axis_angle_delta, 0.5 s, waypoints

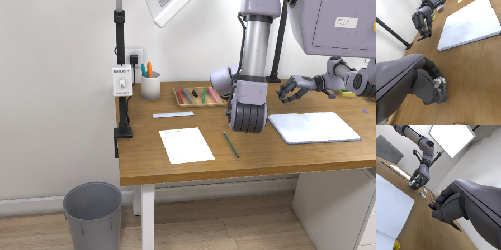R 434 11 794, -4 67 -74, -15 73 66, 5, tips 16 36 124, 21 57 125, 5 55 125, -12 43 56, -28 40 51. L 286 205 758, 0 0 -100, -74 68 0, 42, tips 15 -18 124, 23 -74 125, 5 -75 125, -11 -40 66, -27 -38 59. Base. Camera -1018 391 1479, 87 0 -50, 3 -100 5

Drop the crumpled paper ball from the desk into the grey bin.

right position: 0.0 0.0 0.0; gripper: 0.0; thumb: 0.0 0.9 -0.2; index: 0.0 -0.4 -0.1; middle: 0.0 -0.4 -0.1; ring: 0.0 -0.1 0.1; little: 0.0 0.0 0.0
left gripper: 3.6; thumb: 0.0 -0.1 0.0; index: 0.0 0.8 0.0; middle: 0.0 0.2 0.0; ring: 0.0 0.0 0.0; little: 0.0 0.0 0.0
base: 0.0 0.0 0.0
